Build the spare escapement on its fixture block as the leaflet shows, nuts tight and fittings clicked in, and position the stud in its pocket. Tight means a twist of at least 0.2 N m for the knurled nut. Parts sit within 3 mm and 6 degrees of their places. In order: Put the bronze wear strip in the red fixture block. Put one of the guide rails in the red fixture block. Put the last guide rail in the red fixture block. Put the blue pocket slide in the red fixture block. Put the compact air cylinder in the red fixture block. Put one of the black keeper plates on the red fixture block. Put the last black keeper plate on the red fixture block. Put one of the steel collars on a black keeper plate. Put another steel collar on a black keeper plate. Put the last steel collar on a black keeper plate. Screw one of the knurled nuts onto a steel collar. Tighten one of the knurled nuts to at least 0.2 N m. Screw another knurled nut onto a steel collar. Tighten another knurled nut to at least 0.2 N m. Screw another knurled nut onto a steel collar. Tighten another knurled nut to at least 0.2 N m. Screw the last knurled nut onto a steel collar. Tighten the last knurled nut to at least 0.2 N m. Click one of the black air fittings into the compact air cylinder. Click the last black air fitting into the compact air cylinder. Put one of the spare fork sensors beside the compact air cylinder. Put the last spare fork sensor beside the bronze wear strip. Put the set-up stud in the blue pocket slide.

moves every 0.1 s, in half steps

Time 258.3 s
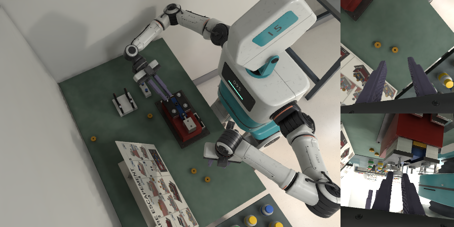C565 R492786401562541433573502569018e497759502 L537770319500600498599500487045e601703276

hold
R500502500
hold
R501504498
R501504498
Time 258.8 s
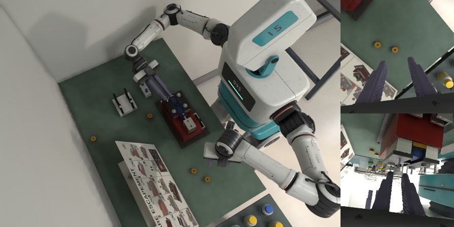C565 R492786401562541433573502569018e497759502 L537770319500600498599500487045e601703276

R501506498
R501506498
R500506500
R500506500
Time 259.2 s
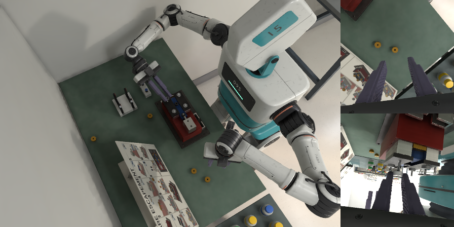C565 R492787401562541433573502569018e497760502 L537770319500600498599500487045e601703276

R500504500
R500504500
R500506500
hold
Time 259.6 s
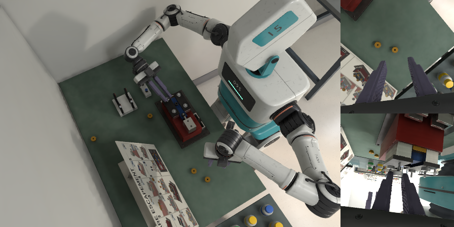C565 R493788400562541433573502569018e497760502 L537770319500600498599500487045e601703276

hold
hold
R500502500
R500506500
R500510500
